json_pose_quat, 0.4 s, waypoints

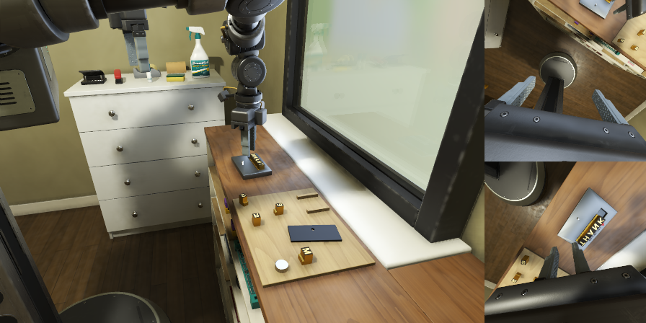R 545 -159 95, 1 0 -100, 82 57 1, 26. L 315 -35 323, 0 0 -100, 0 -100 0, 110. Camera 172 -784 424, 44 78 -45, 87 -50 -2
{"right": {"position": [0.545, -0.159, 0.095], "rotation": [0.002, 0.462, 0.887, 0.003], "gripper": 0.026}, "left": {"position": [0.315, -0.035, 0.323], "rotation": [0.000, -1.000, 0.000, 0.000], "gripper": 0.110}}

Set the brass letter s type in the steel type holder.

{"right": {"position": [0.508, -0.204, 0.095], "rotation": [0.000, 0.182, 0.983, 0.001]}, "left": {"position": [0.314, -0.036, 0.324]}}
